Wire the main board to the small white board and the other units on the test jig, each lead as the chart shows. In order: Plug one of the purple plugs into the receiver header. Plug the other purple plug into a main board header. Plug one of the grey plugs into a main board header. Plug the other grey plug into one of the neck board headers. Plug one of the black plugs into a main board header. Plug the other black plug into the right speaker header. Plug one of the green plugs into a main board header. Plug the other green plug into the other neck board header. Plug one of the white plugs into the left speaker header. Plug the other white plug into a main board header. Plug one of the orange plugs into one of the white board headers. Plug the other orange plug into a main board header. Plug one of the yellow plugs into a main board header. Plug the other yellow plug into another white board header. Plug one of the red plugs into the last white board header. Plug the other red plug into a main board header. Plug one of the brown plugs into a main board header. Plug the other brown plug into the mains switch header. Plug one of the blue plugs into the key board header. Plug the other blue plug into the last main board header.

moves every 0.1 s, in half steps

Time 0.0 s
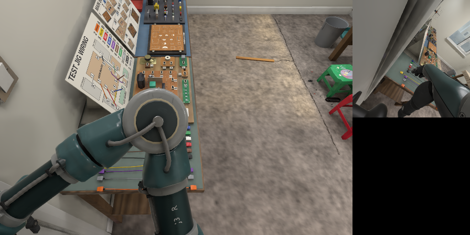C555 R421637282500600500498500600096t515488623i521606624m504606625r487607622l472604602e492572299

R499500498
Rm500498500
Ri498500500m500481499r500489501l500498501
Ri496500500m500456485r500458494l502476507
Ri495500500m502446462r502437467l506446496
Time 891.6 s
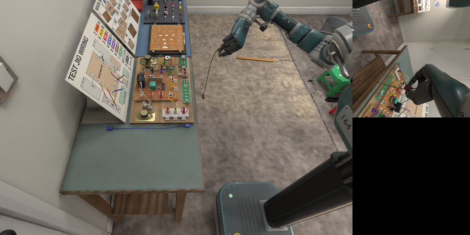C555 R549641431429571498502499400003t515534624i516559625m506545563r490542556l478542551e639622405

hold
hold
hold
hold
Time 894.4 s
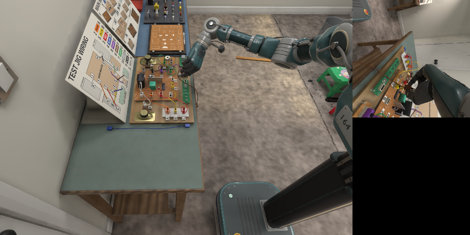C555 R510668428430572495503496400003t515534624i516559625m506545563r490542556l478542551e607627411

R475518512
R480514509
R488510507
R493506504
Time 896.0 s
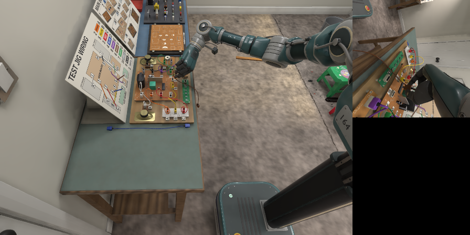C555 R504673432430572495503497400003t515534624i516559625m506545563r490542556l478542551e599627412

R497506499
R495506499
R493506500
R493506500
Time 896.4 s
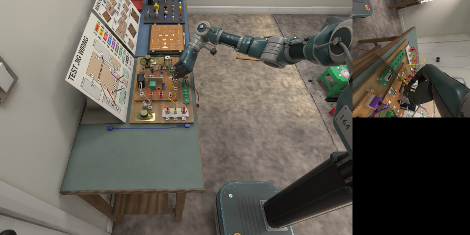C555 R503674432430572495503496400003t515534624i516559625m506545563r490542556l478542551e597627411

R496506500
R496506500
R497506499
R496506500500500500500
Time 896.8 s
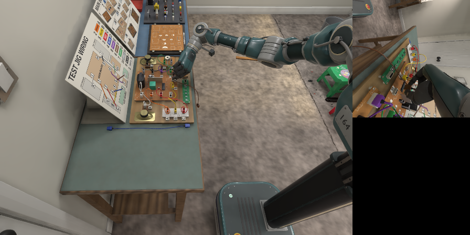C555 R501676433430572495503496400003t515534624i516559625m506545563r490542556l478542551e594627411

R496506500
R495506499
R494506497
R492504498
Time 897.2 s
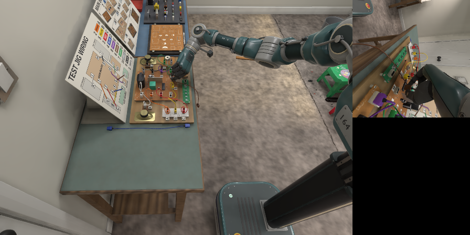C555 R499678433430572495503496400003t515534624i516559625m506545563r490542556l478542551e591626411

R492504498500500500500
R492502498
R492502498
R493502500
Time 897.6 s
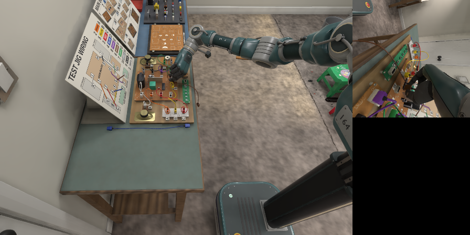C555 R497679433431572495503496400003t515534624i516559625m506545563r490542556l478542551e588626410

R493502500
R493500500
R494500501
R496500505
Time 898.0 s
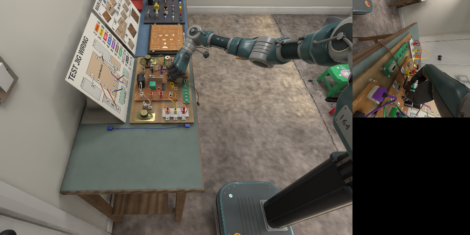C555 R495680433431572495503496400003t515534624i516559625m506545563r490542556l478542551e585625410

R502498508
R507498508
R510496506
R511496503
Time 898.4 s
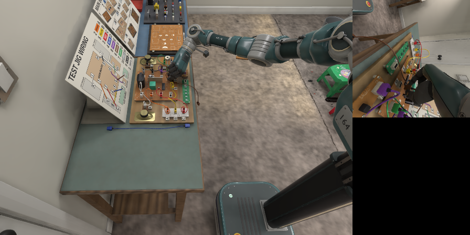C555 R495680436431572495503496400003t515534624i516559625m506545563r490542556l478542551e584624411

R513496502
R513496502
R513498499
R513498499
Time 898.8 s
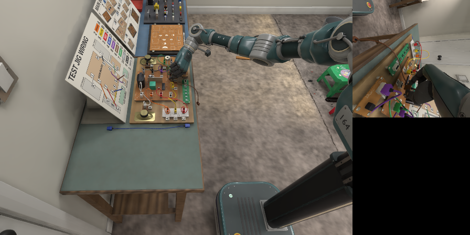C555 R498680436431572495503496400003t515534624i516559625m506545563r490542556l478542551e586624411

R513498499
R513498499
R512496497
R510496497
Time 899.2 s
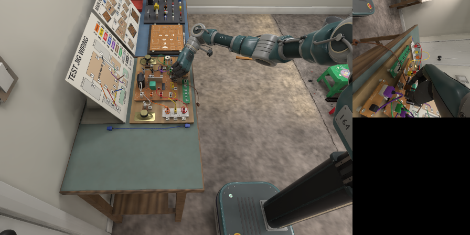C555 R500680437431572495503496400003t515534624i516559625m506545563r490542556l478542551e589625412

hold
R503498498
hold
hold
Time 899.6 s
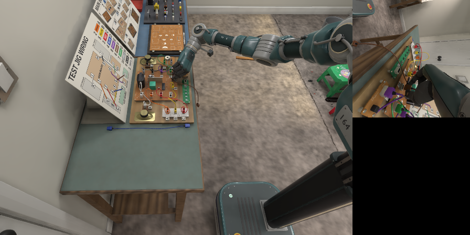C555 R501680437431572495503496400003t515534624i516559625m506545563r490542556l478542551e589625412

hold
hold
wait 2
R501500497501500497500
R499502498
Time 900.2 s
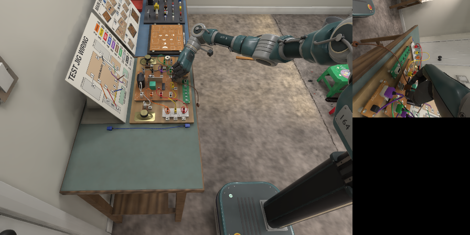C555 R500680437431573495503496400003t515534624i516559625m506545563r490542556l478542551e589625412

R498502497501500497500
hold
R502498496499500498500
hold
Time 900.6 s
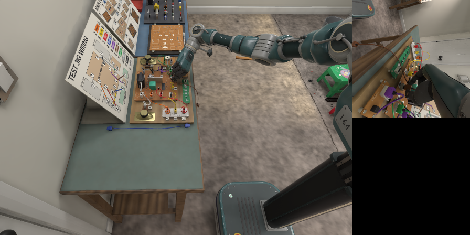C555 R500681437432574495503496400003t515534624i516559625m506545563r490542556l478542551e588624412

hold
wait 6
R503498498501498502500
R503500498
R503500498499498503500
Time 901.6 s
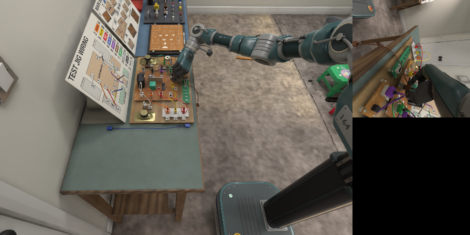C555 R500681437432573494504496400003t515534624i516559625m506545563r490542556l478542551e587624412

R503500498498496504500
R503500498
R503500498
R502500496
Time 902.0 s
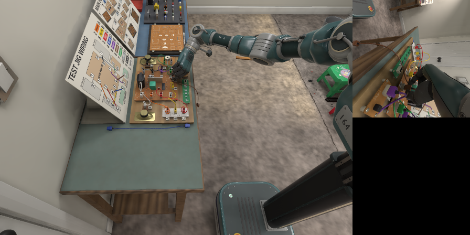C555 R500681437431572492506495400003t515534624i516559625m506545563r490542556l478542551e586624412

R502500496
R502500496
R503502498
hold
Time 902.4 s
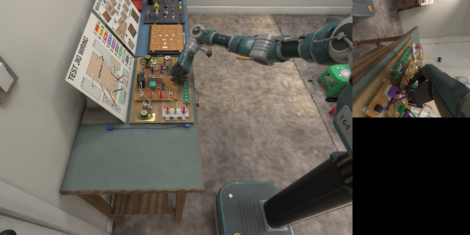C555 R500682437431572492506495400003t515534624i516559625m506545563r490542556l478542551e586624412

hold
R502502496
hold
R503502498
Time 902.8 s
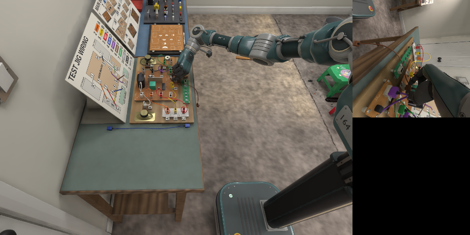C555 R500682437431572492506495400003t514534624i516559625m506545563r490542556l478542551e585624412

R503498498
hold
hold
Rt503514496i502485495r499501500
hold
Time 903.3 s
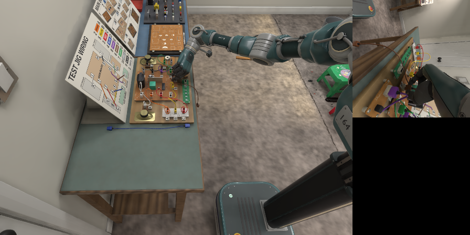C555 R500682437431572492506495400003t514534624i516559625m506545563r490542556l478542551e586624412

hold
hold
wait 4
Rt504515495i503484494
Rt504516495i503483494
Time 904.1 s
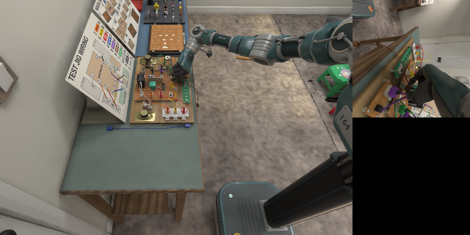C555 R500682437431572492506495400003t515534624i516559626m506545563r490543556l478542551e586624412

Ri503483493
Rt503517494
hold
hold
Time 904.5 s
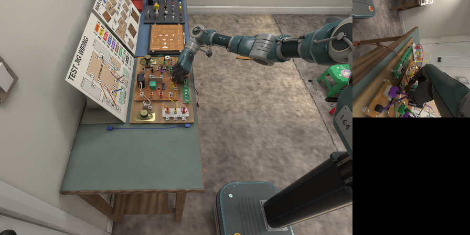C555 R500682437431572492506495400003t515534624i516559625m506545563r490543556l478542551e586624412

hold
R502500496498500501500
R502500496496502500500
hold
R502502496497502499500
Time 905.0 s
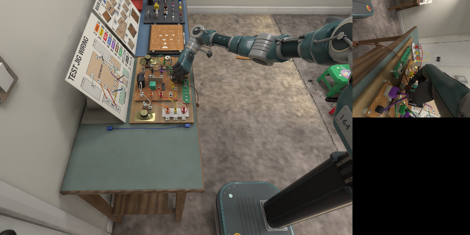C555 R500682437431572492505493400003t515534624i516559625m506545563r490543556l478542551e585624412

R502502496496502500500
R502504496496504500500
R502504496497504499500
R502504496497502499500
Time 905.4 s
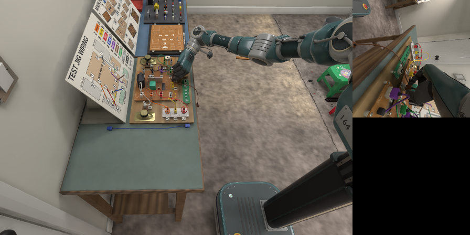C555 R500682437431571491503490401003t514534624i516559625m506545563r490543556l478542551e585624411

R502506496497502499500
R502506496497502499500
R504506495
R504506495499500498500
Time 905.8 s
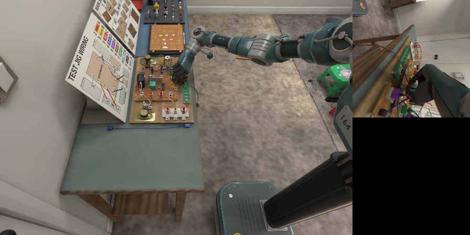C555 R501682437430571491502488401003t514534624i516559625m506545563r490543556l478542551e584624411

R502508496499500498500
R502508496497500499500
R502508496
R502510496499502498500
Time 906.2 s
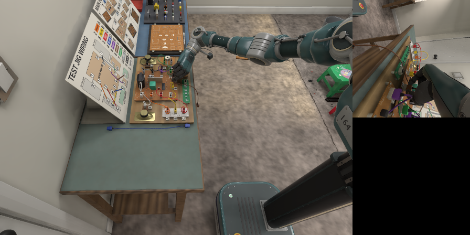C555 R501683437430571489501487401003t514535624i516560625m506545563r490543556l478542551e582623411

R502510496499502498500t506516495
R505508497t503516495
hold
R504506495
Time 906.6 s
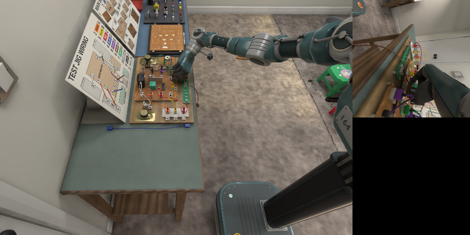C555 R501684437431571490501486401003t513535624i516560625m506545563r490543556l478542551e582623411

hold
hold
hold
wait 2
R504502495502498499500
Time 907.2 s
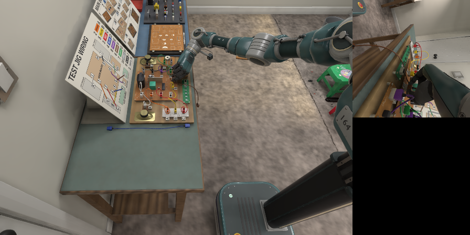C555 R501684437431571490501486401002t512535624i516560625m506545563r490543556l478542551e582623411

R504502495504498500500
R504500495504498500500
R504498495504498500500
R502498496506496499500
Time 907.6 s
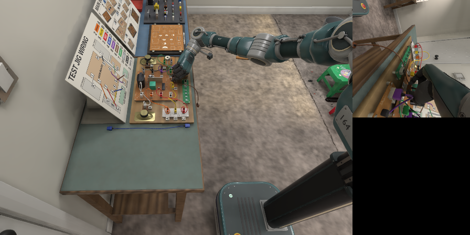C555 R501683437431571491502489401003t513535624i516560625m506545563r490543556l478542551e584624411

R502496496506496499500
R502496496505498501500
R502496496505498501500
hold
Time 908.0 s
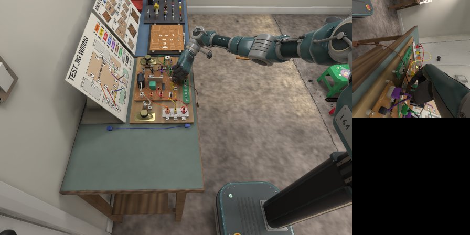C555 R500683437431572492504493400003t514534624i516560625m506545563r490543556l478542551e585624411

R502496496
hold
hold
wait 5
R504496495
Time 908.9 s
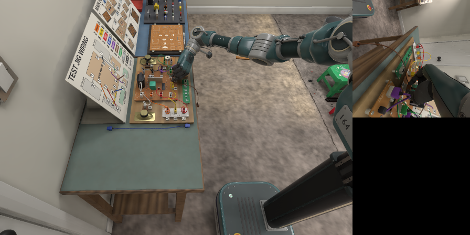C555 R500683437431572492505493400003t515534624i516559625m506545563r490543556l478542551e585624412

Rt501517494
hold
hold
hold
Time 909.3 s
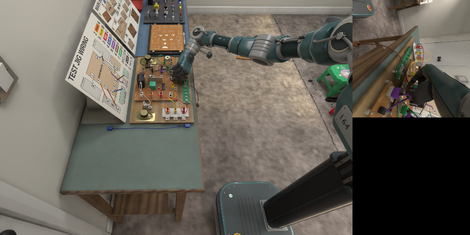C555 R500683437431572492505493400003t514534624i516559625m506545563r490543556l478542551e585624411

R502494496
hold
hold
hold
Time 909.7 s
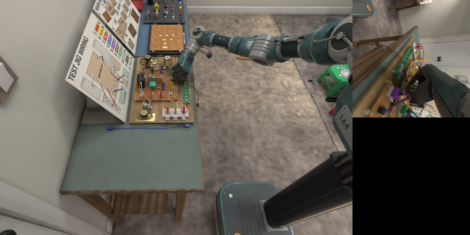C555 R500683437431572492505493400003t514534624i516559625m506545563r490543556l478542551e585624412

hold
hold
hold
hold
R502496496
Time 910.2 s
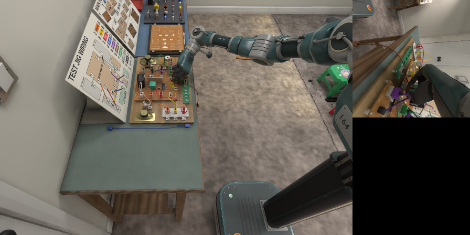C555 R500683437431572492505493400003t514534624i516559625m506545563r490543556l478542551e586624412

hold
hold
Rt500517494i503483494
Rt500510497i502490497
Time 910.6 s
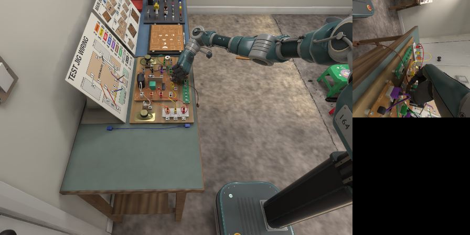C555 R500683437431572492505494400003t514534624i516559625m506545563r490543556l478542551e585624411

Rt500502500i500498500
Rt500499500i499501500
Rt500499500i499501500
Rt500498499i500502499
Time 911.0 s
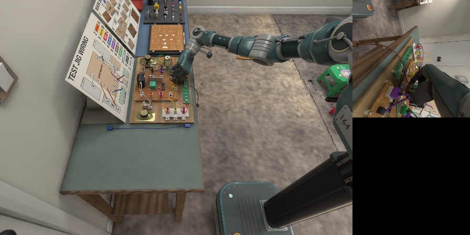C555 R500683437431572492505493400007t514531625i515561626m506545563r490543556l478542551e585624411

Ri500502499
Rt500498500i500502500
Rm500500501r500500501l500500501
Ri500501500m500498504r500498503l500498504
Rt501500500m500497505r500499503l500499503
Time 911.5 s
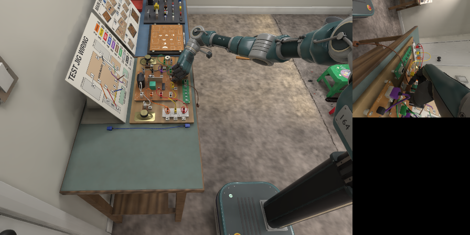C555 R500683437431572492505493400010t514529624i515564625m506544564r490542557l478541552e585624411

Rm500501505r500498506l500499504
Rm500500504
Rm500500504r500500504l501498504
R505496497t500498500i499502500m500499504r500500502
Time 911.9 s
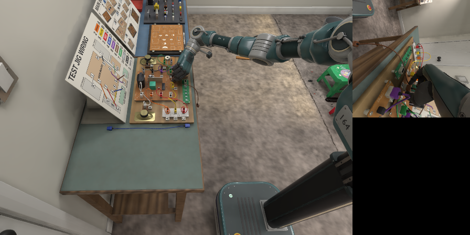C555 R500683437431572492505493400009t515530624i516564625m507543570r490541563l478540556e585624412

R510488497m500500502r500500502l501499503
R513480499t500498500m500500502
R521472500i500501500m500501502r500500502
R527468498501498502500t500499500i500501500
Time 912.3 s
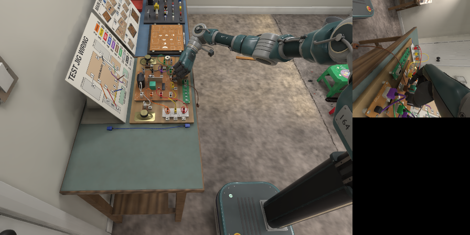C555 R503679437431572492505494400012t515527624i515566625m507543573r490541566l479539559e590624413

R534462499502498503500i500501500
R540460498502498503500t500498500i500501500
R545460497503498505500
R546464499503496505500i500501500
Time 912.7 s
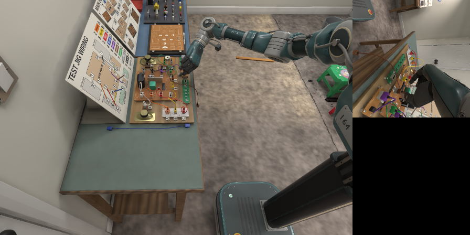C555 R511671437429570493506496400015t515526624i515568625m507543574r490541566l479539559e602623415

R548470500503496505500
R550476499504494507500e545500497
R552484498504492507500
R552490498501490506500
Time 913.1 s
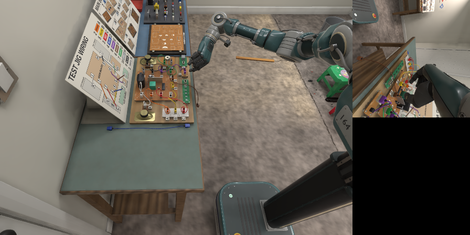C555 R521666437426567492510499401015t515526624i515568625m507544574r490541566l479539559e613623414

R554496501500490504500
R557504502500488504500t501499500i500501500
R556510500499486503500
R556514500499486503500t500499500
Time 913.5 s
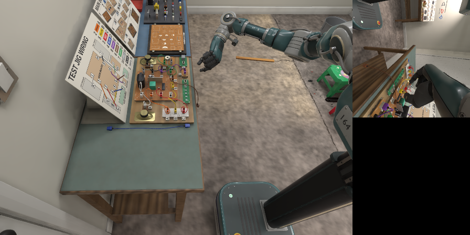C555 R533666438425565485519500402016t515525624i515569625m507544574r490541566l479539559e620622414

R557516502499486503500
R556516500499486503500
R547512501499488503500
R537508500499490503500
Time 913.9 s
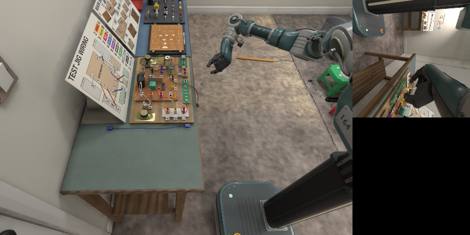C555 R545670438425562477529500404017t515525624i515569625m507544574r490541566l479539559e624620414

R528506500499492503500
R518504499
R508500498500498500500
hold
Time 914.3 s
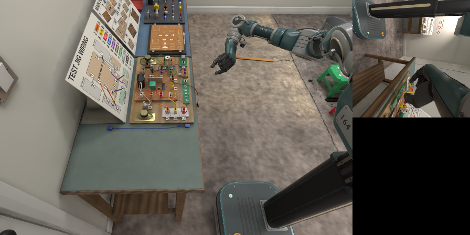C555 R549671438425561474533500405017t515525624i515569625m507544574r490541566l479539559e625620414

hold
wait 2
R499500498
R497502499
hold
